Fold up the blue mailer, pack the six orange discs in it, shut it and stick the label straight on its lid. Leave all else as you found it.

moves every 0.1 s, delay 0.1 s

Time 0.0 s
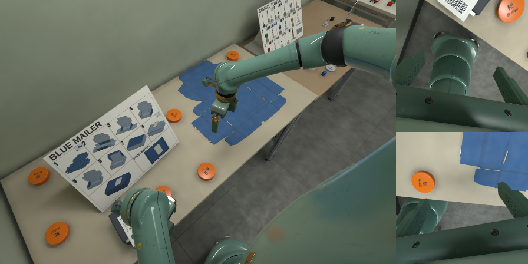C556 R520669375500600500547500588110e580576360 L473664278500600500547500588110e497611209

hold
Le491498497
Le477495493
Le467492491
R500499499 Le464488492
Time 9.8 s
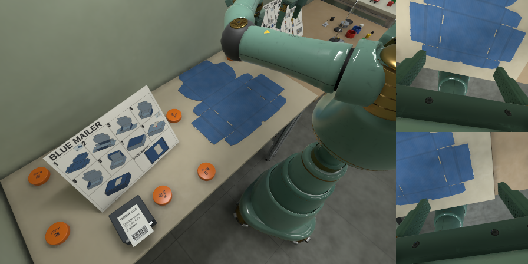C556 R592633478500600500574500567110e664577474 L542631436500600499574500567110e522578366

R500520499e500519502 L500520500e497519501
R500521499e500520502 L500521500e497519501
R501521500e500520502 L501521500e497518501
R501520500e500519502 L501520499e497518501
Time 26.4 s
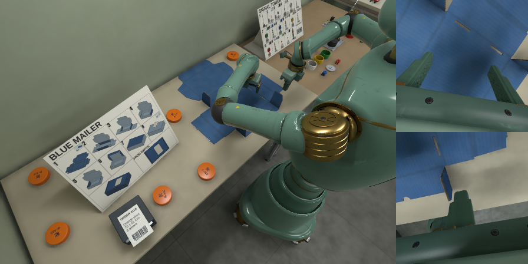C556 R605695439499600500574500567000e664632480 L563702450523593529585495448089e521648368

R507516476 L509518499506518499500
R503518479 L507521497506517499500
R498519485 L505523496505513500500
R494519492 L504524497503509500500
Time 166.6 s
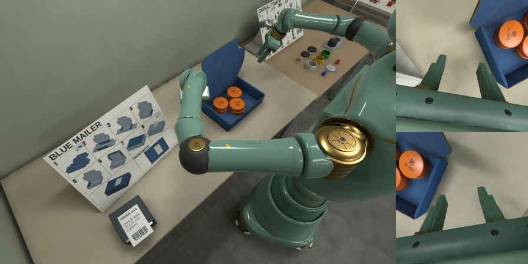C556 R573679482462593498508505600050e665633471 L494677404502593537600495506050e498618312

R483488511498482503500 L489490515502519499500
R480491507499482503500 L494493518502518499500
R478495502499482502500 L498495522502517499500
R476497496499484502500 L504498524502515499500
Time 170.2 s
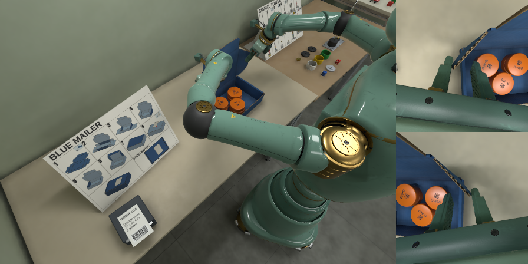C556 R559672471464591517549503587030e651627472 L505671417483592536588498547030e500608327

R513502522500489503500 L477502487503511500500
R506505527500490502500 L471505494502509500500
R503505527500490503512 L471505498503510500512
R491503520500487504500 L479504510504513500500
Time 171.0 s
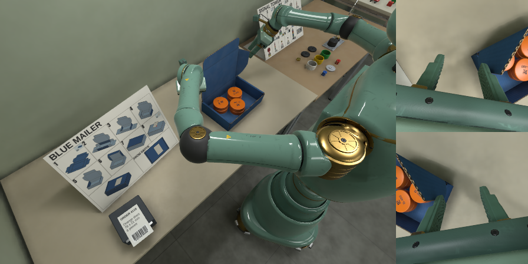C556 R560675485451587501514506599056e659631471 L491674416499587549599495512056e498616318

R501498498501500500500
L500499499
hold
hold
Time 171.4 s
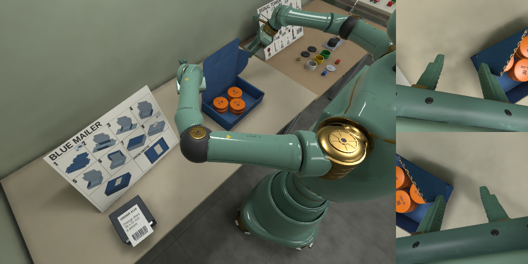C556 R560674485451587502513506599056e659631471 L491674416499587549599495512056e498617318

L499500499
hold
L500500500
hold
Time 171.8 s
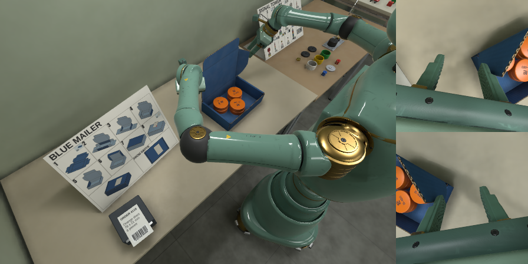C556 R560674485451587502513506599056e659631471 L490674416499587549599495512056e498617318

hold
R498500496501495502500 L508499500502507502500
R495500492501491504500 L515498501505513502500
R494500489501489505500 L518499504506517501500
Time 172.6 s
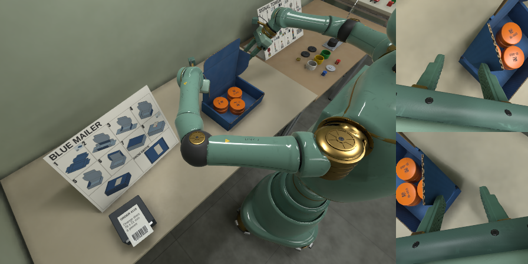C556 R556674480445583491489504599056e658634471 L500673420515581556598497478056e499621317

R486500485498481506500 L516501517510516496500
R484500484497482508500 L515501516510515495500
R483500484496484509500 L514501515510514495488
R484500484495486510500 L513500515511513494500
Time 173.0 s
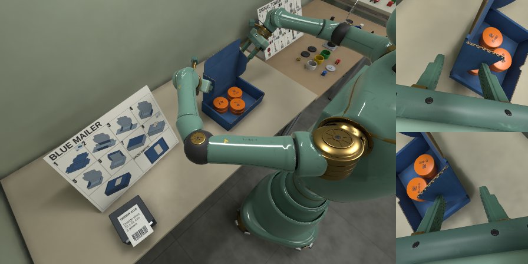C556 R550675474442576473463505593056e653637469 L506674427534572561589495455056e500628322

R484501485495486510488 L512501515511513493477
R485501486494487511500 L509501514510513493500
R485501488493487511474 L508502514509513494471
R487501490492487510500 L504501512506511495500
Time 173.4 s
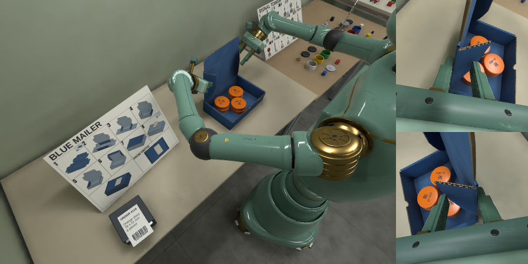C556 R544675468439564454444505583032e646642466 L509674432552558562578495438016e504636330

R487501492493487508471 L503501509503508497500
R489501494495489506500
R489502494497493503500 L503501505500499500531
R489502494498498502500 L503501498497499503500
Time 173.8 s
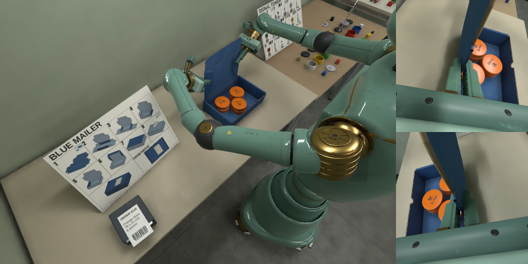C556 R541675467443554438429505570008e635643462 L509674434561554558571495429007e507638339

R495501496500500500530 L498501489493499508529
R506501501504501496500 L486498477490499511500
R513501504508501492537 L477498471488500512500
R522499514511500490500 L472498469487500512500
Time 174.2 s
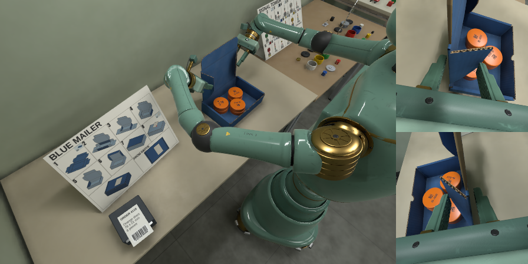C556 R540675465445557438428505569049e632642461 L506674428554567552572496430049e505634335

R528498523512500489500 L474498470488500511540
R530498529512500488500 L491503468492500509540
R528495528512499489500 L512510467495501506521e492496466
R515478516510500494500 L524516471497501504500
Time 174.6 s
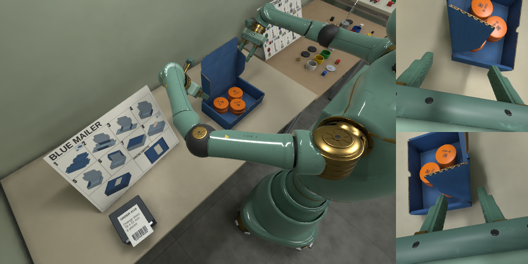C556 R552675475456574450428505569050e638637465 L500675415543580541572497431089e501628327

R502462503508500499500e508477509 L527520478497500504500
R497454497508500502500 L527527487497500504500
R496453495507500502500 L526531494498501504500
R492454492507500503500 L525535500498501504500
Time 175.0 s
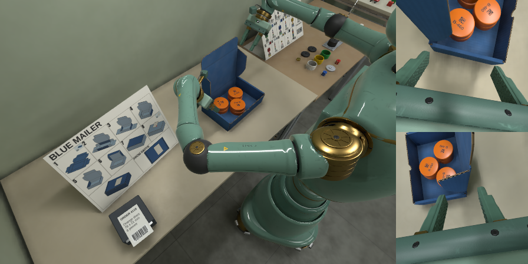C556 R553659477457581460429497570050e642628469 L511685408538584538572498431100e500630316

R487458488507500503460 L520534503498500504500
R479464483507500503460 L512522503
R473470480507500503460 L504508501
R468476476507500503500
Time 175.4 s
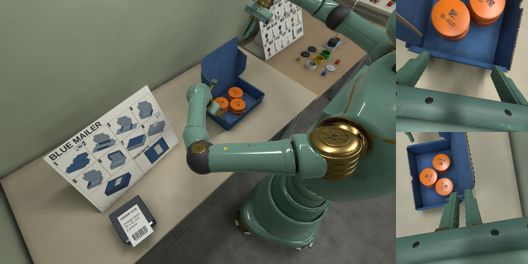C556 R546643472454583468429487569009e639620470 L518696409535587536572500430100e501636318

R467481474507501503500
R467490472507501503500
R470498473507500503500
R481501482
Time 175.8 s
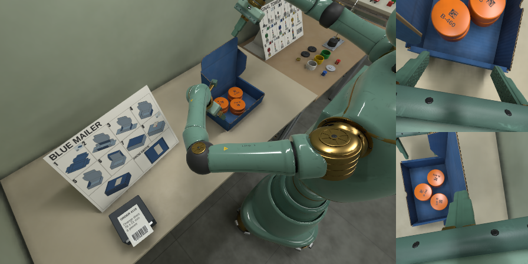C556 R531637459450584478430476567000e627615465 L518697409535587536572500430100e502636318

hold
hold
hold
hold
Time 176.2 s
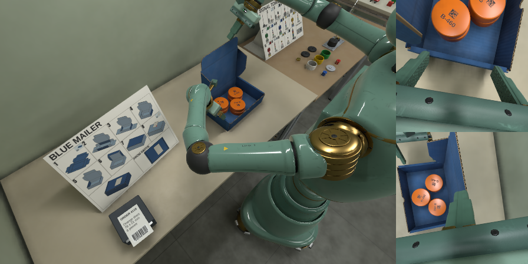C556 R529637458449584479430475567000e625615464 L518696409535587536572500430100e502636318

hold
R497508504500501500500 L499507500500501501500
R494515508500502500500 L497514500500502501500
R495515506 L498516500
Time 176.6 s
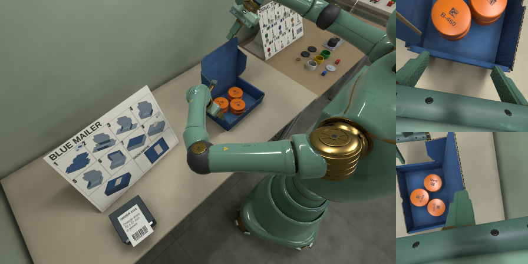C556 R528639459449584479431475568000e625616464 L517698409534587535571500430100e502636319

R499511502 L499512499
R504508497 L500507499
R507509494
R510512491500500500500
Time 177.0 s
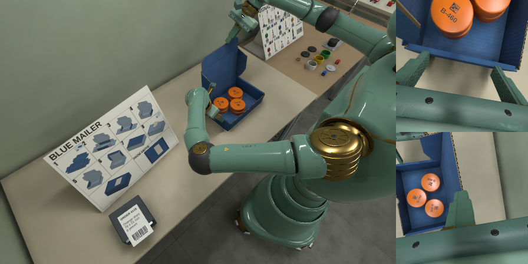C556 R528643459448583480432474568000e625619464 L517701409535586536571500429100e503638319

R512515489
R515517486
R517518483
R518522483
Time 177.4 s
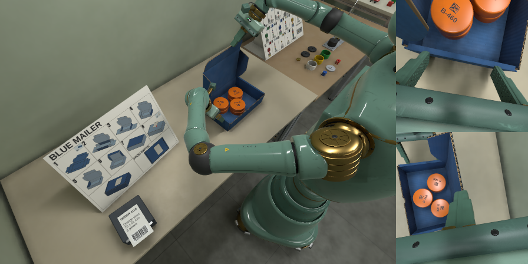C556 R534643453446582480432472568000e631621467 L517701409535586536571500429100e503639320

R516526485
R512528489
R509527492
R504529496
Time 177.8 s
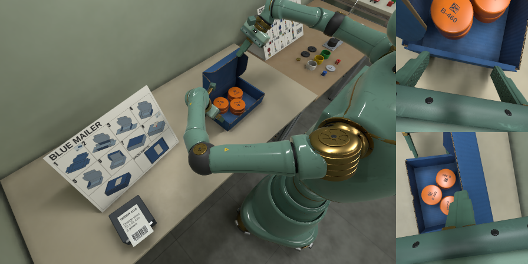C556 R540652447448583480432473568000e638626468 L517701409536586536571500429100e503639319

R501525500500500498540
R499498501498500497540
R498471502496500495540
R491463509495500495519
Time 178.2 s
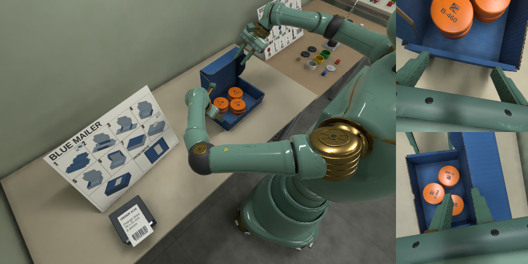C556 R541653447451584478431478569040e637626468 L517701409536586536571500429100e503639319

R482470517495500494500
R473481527495500494500
R469488531496500495500
R479495521497500498500
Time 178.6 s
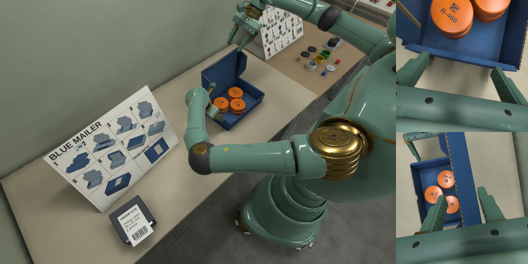C556 R532644455457586472430488570050e627618465 L517701409536586536571500429100e503639319

hold
hold
hold
hold
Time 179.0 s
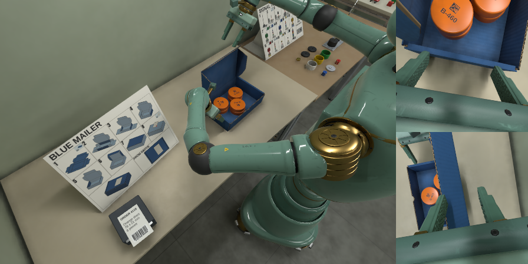C556 R529643459458586470429490570050e621616461 L517701409536586536571500429100e503639319

hold
R499501501
hold
R499500501
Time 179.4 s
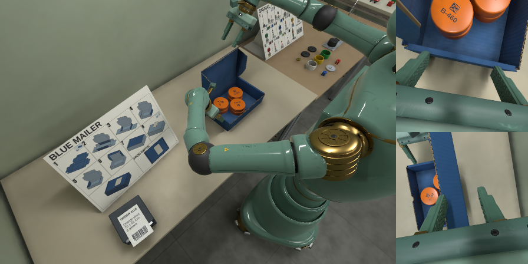C556 R529643459458586470430490570050e621616461 L517701409536586536571500429100e503639319

hold
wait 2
R503512498500500499504
R506524495 L501506500
R507527494
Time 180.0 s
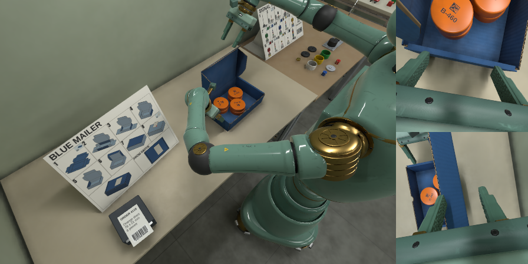C556 R529646458458586471429490570054e622619462 L517701409536586536571500429100e503639319

R506524495499500499500
R504525497498500498500
R503528499
R503525498500500498500
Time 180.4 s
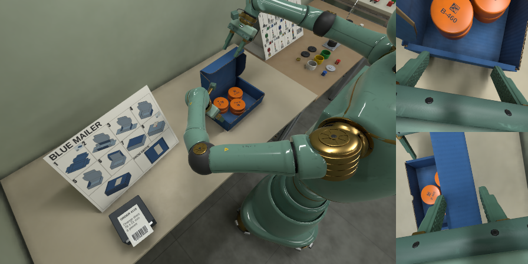C556 R532655456459586469429492570054e624623463 L517701409535586536571500429100e503639320

R506520495500500499488
R511516489502500500500e516508506
R518513482504500501500
R522513477505500502500
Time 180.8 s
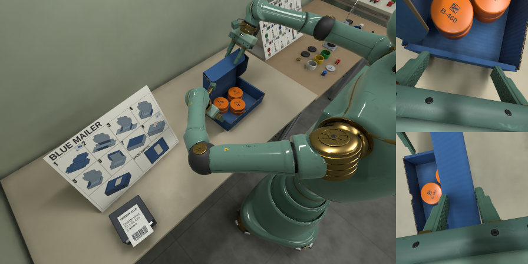C556 R534663453460586469430492571042e628628464 L517701409535586536571500429100e503638319

R524516475505500502500
R525520473505500501500
R525526472505500500504
R522531476504500500500
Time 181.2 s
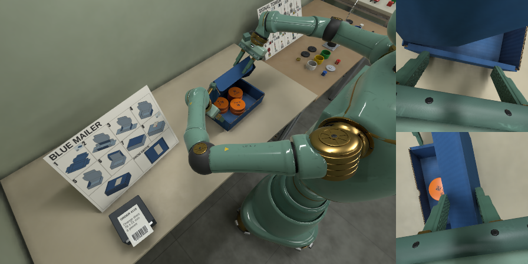C556 R544668443457587477430484570043e639632467 L517701409535586536571500429100e503638320

R517534481503500500507
R513535487503500499500
R510533492502500499508
R506530496501500499500
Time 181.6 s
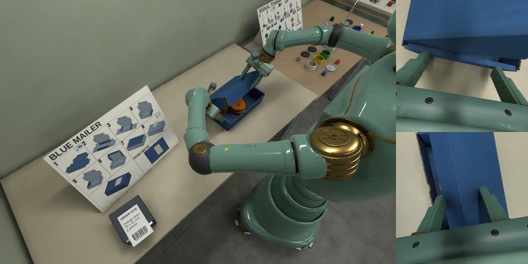C556 R552681435456588482431480569055e645639467 L517701409535586536571500429100e503638320

R502526499501501499508
R500523501
R499520502500500499508
R498517503498500498500
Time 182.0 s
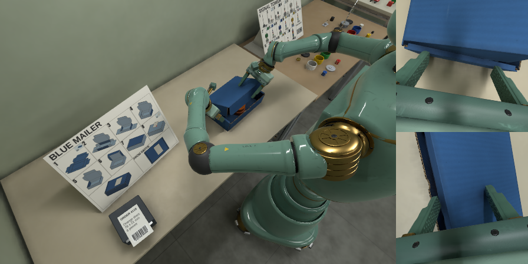C556 R554691433456589483431479569073e647644465 L517701409535586536571500429100e503638320

R497513504497500497509
R497511503496500496500
R499508502495500495500
R499507501493500493500
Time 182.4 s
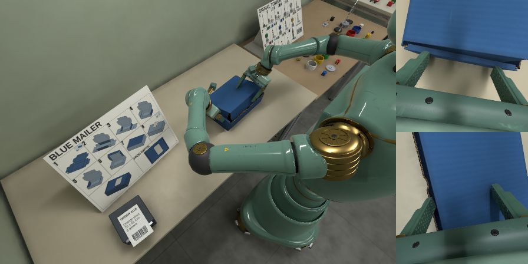C556 R554696434460589480430485570091e646646464 L517701409535586536571501430100e503639319

R500506500492500491500
R500506499491500491500
R500505499492501492500
R500506500494500494500
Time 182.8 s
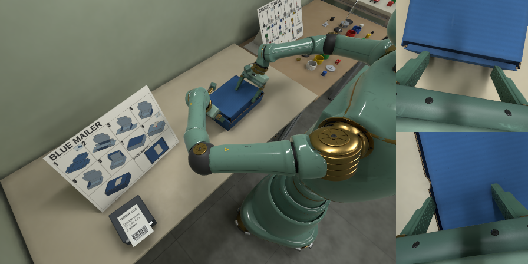C556 R554698434469591471429499570091e642645464 L517701409535586536571501430100e503638319

R500506500496500496500
hold
R501499501500500499500 L500504499499500501500
R506487508505501501500 L497494497499500506500
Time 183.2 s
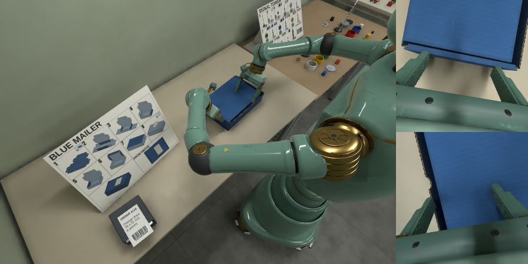C556 R554700434474590466429506570091e640645463 L517701409535586536571501430100e503638319

R512473517510501503460 L494483494500499511500e493482491
R521470526513501504460 L492474491501499513500
R528479531513501504460 L491475487501499513460
R531486536513502504500 L488479485501499514460
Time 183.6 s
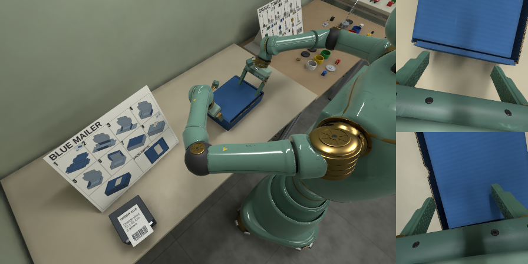C556 R559692441470593477430495571091e647640467 L515695407523590537571510430100e500633316

R532490540513502504500 L485482483501499514460
R533492541513501503500 L484484481501499513466
R535493541513501503460 L484484480502499513500
R534492542513502504479 L484485479502499513500
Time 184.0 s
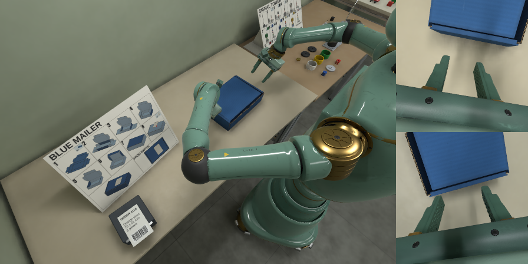C556 R572687457464593496433477570051e664635470 L509687400504592539569526432030e499627307

R530492539512502504500 L485486480501499512500
R519495524508501502500 L491492487500499508500
L497498495
R500501501
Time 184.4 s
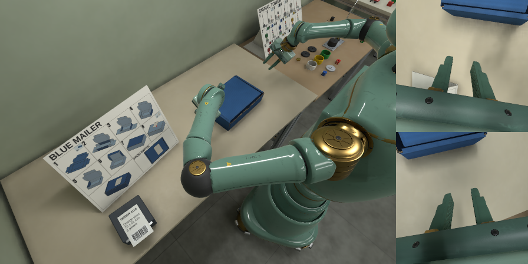C556 R584684472460591512436463567030e679632470 L503682392489591541564538434030e499624299

hold
hold
R501499499
hold
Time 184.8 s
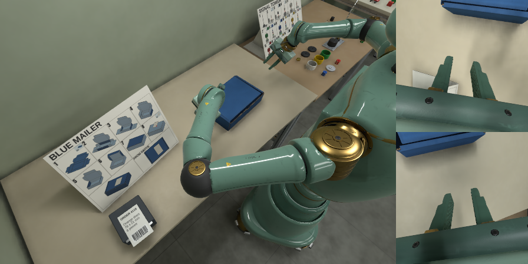C556 R584684473460591512436463567030e679632470 L503682392488591540564538434030e499624299

hold
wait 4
R501500499 L501500499
hold
hold
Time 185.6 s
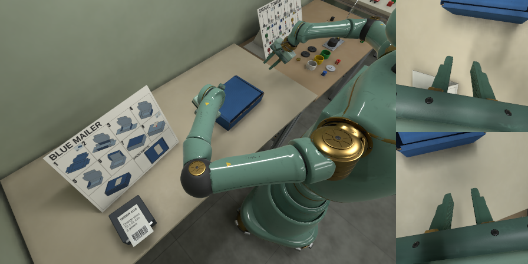C556 R584684472460591512435463567030e679632470 L503682392488591540564538434030e499624299

hold
B499501502
B498507506
B496515513
B493522521
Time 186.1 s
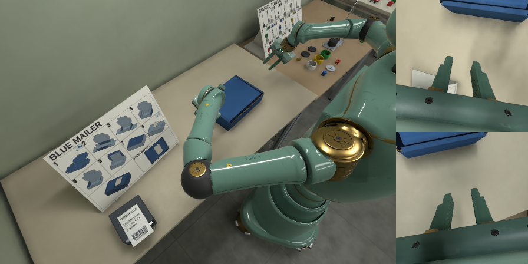C556 R583684471460591511435463566030e678632469 L503682390488591540565538434030e499624297

B490529528
B488536534
B486542539
B484545543
